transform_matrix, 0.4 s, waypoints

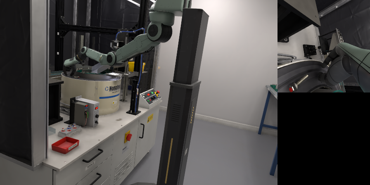R 912 -172 320, 33 -33 -88, 78 63 5, 6, tips 21 40 147, 21 78 150, 8 52 89, -13 49 79. Base. Camera -388 1190 638, 41 -88 -23, -89 -44 10
matrix: -0.536 0.776 0.333 0.912 0.702 0.629 -0.334 -0.172 -0.468 0.054 -0.882 0.320; gripper: 0.006; thumb: 0.021 0.040 0.147; index: 0.021 0.078 0.150; middle: 0.008 0.052 0.089; ring: -0.013 0.049 0.079
base: 0.000 0.000 0.000

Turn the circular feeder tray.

matrix: -0.534 0.776 0.337 0.926 0.705 0.628 -0.329 -0.179 -0.467 0.062 -0.882 0.310; gripper: 0.017; thumb: 0.023 0.029 0.150; middle: 0.007 0.052 0.089; ring: -0.013 0.048 0.079
